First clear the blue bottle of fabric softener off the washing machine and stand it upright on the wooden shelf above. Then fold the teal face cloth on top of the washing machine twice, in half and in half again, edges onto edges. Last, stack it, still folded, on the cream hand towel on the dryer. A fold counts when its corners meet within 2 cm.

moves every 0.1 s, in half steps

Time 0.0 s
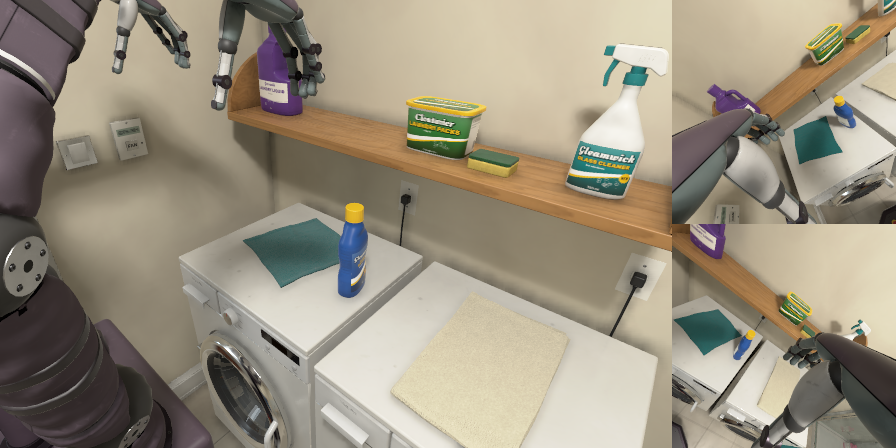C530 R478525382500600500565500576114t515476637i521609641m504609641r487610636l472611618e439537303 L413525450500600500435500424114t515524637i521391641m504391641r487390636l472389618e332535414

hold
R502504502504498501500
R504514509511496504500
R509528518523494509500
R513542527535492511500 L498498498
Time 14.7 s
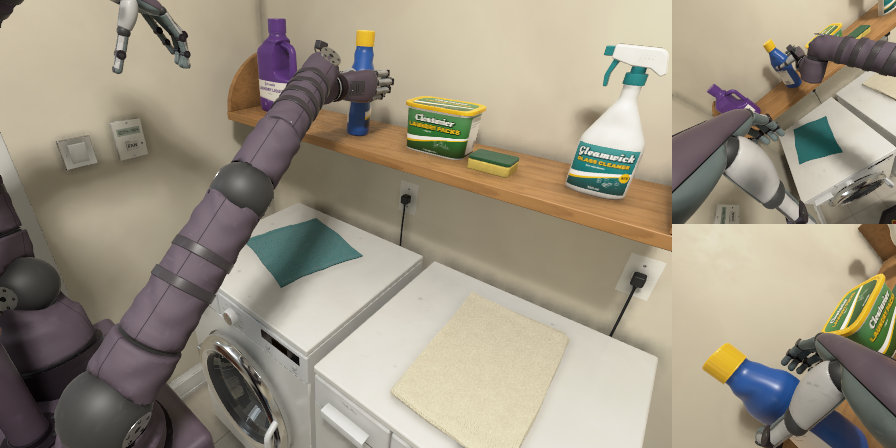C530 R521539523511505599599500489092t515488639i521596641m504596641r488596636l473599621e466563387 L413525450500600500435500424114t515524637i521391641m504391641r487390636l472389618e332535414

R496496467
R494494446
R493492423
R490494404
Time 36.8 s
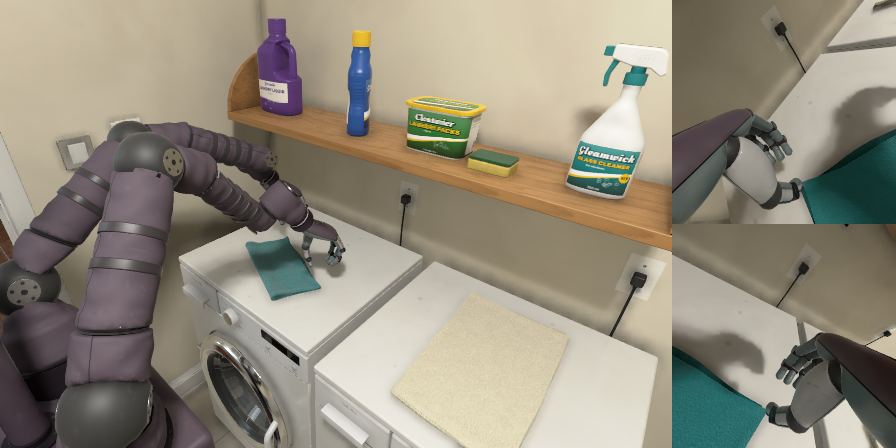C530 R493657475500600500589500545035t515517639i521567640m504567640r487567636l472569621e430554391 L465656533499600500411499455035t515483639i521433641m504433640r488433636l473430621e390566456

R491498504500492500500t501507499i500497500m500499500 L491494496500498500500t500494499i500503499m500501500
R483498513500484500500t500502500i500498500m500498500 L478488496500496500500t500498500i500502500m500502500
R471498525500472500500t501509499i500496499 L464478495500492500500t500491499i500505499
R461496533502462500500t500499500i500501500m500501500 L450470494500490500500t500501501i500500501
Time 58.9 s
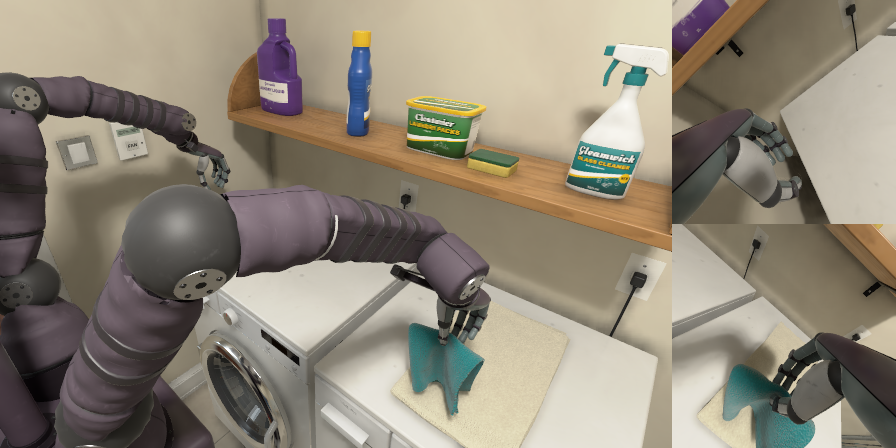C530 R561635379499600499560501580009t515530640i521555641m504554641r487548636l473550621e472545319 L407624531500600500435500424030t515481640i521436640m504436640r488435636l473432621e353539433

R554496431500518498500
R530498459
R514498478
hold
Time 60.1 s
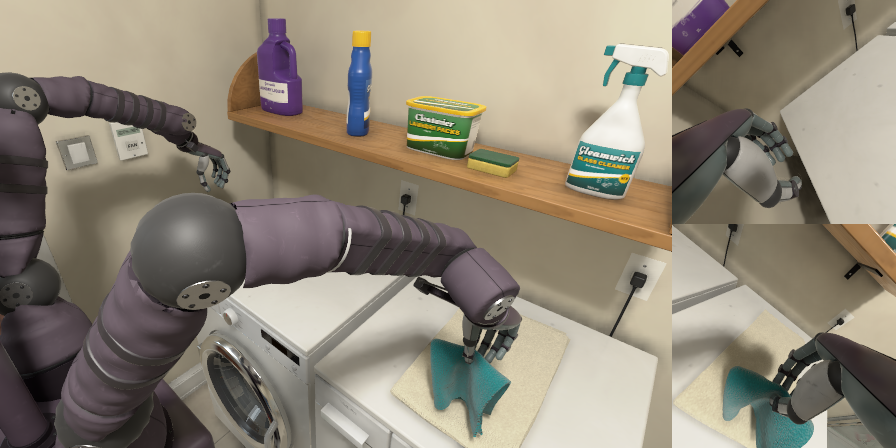C530 R566635373500600499565501576009t515530640i521555641m504554641r487548636l473550621e473545319 L407624531500600500435500424030t515481640i521436640m504436640r488435636l473432621e353539433

hold
hold
hold
hold
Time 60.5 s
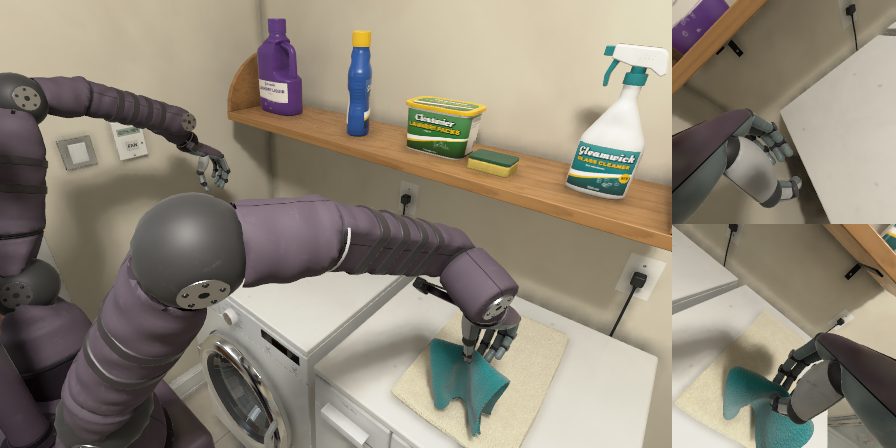C530 R566635373500600499565501576009t515530640i521555641m504554641r487548636l473550621e473545319 L407624531500600500435500424030t515481640i521436640m504436640r488435636l473432621e353539433

hold
hold
hold
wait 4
R508504510e515510497
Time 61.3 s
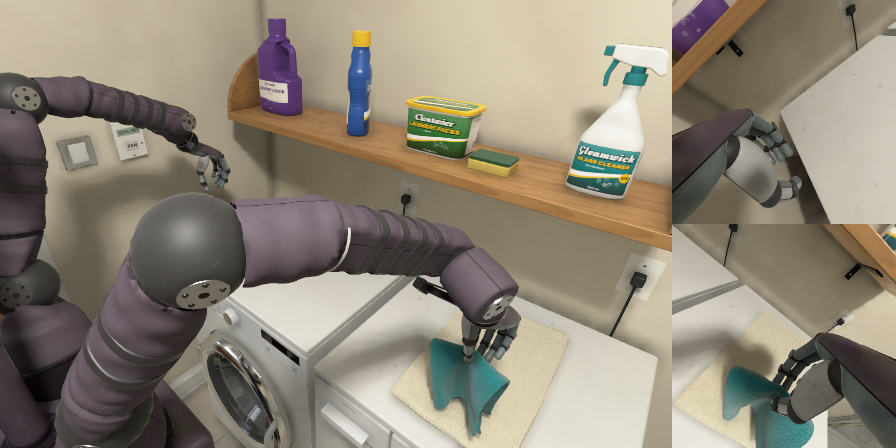C530 R566635373500600499565501576009t515530640i521555641m504554641r487548636l473550621e473545319 L407624531500600500435500424030t515481640i521436640m504436640r488435636l473432621e353539433

R518510522502502500500
R535522540
R546530554
R554536566
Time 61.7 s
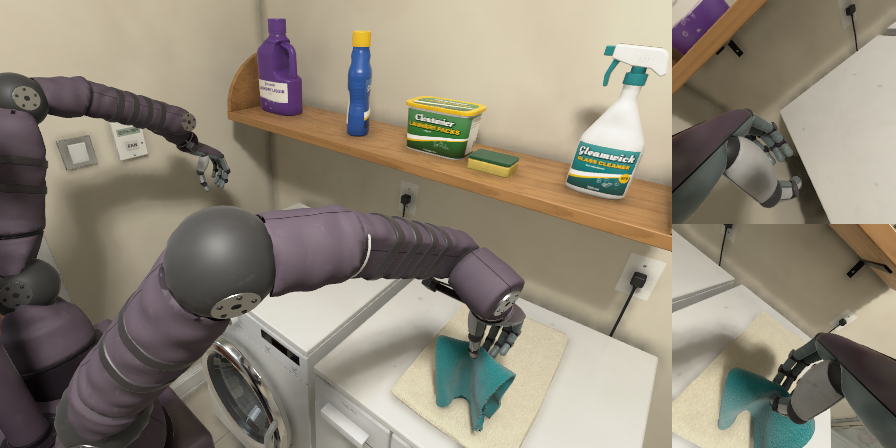C530 R572638379499600500565500576009t515530640i521555641m504554641r487548636l473550621e478549320 L407624531500600500435500424030t515481640i521436640m504436640r488435636l473432621e353539433

R557540570
R558544569
R558546569503500496500
R556548566
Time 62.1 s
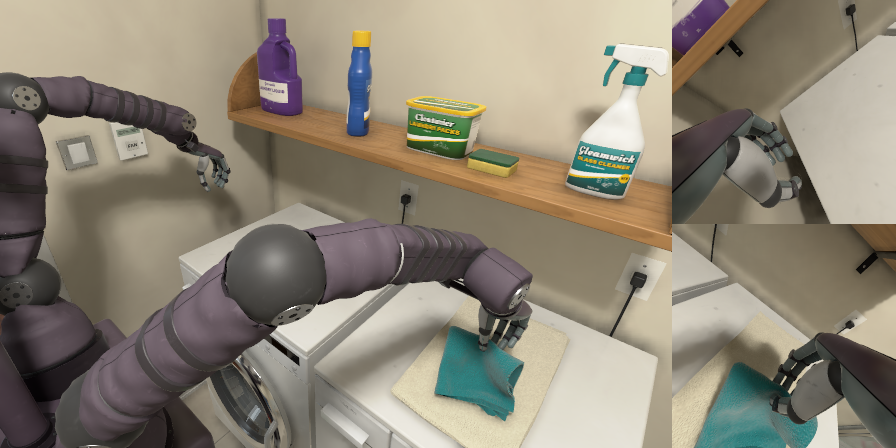C530 R581645390499600500565500576009t515530640i521555641m504554641r487548636l473550621e489557327 L407624531500600500435500424030t515481640i521436640m504436640r488435636l473432621e353539433

R556550566
R554550568503502496500
R554552566503500495500
R554550566505500495500
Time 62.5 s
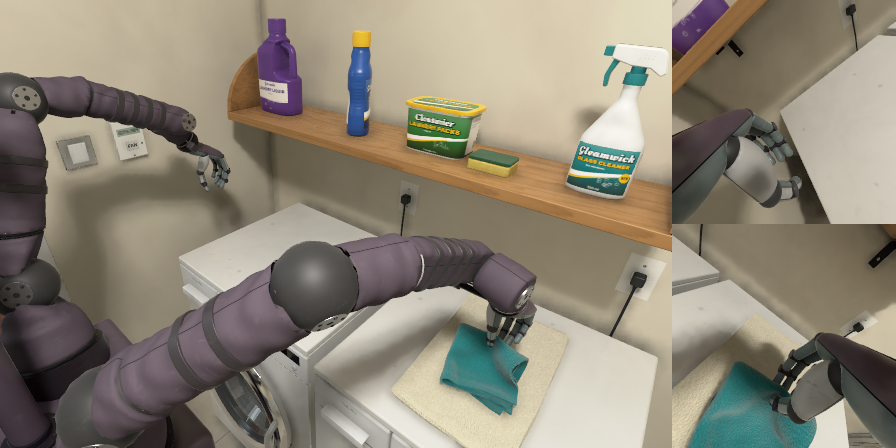C530 R590653400501600502566498575009t515530640i521555641m504554641r487548636l473550621e497567335 L407624531500600500435500424030t515481640i521436640m504436640r488435636l473432621e353539433

R555548564505500495500
R551544561505500495500
R548540558
R544538554503500495500
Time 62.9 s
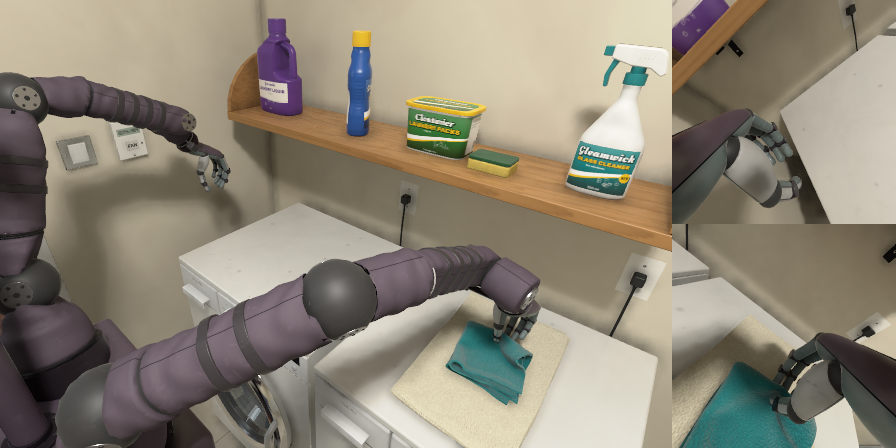C530 R600661411503600504565495576009t515530640i521555641m504554641r487548636l473550621e505582345 L407624531500600500435500424030t515481640i521436640m504436640r488435636l473432621e353539433

R539534549
R533528539503502496500
R523520529
hold
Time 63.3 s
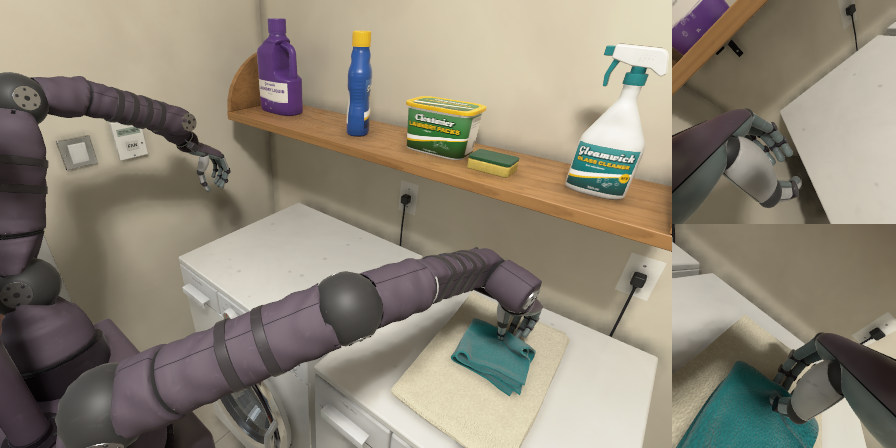C530 R604665416504600505566494575009t515530640i521555641m504554641r487548636l473550621e507589350 L407624531500600500435500424030t515481640i521436640m504436640r488435636l473432621e353539433

R505504507502500498500
hold
hold
R498498500500500498500
hold
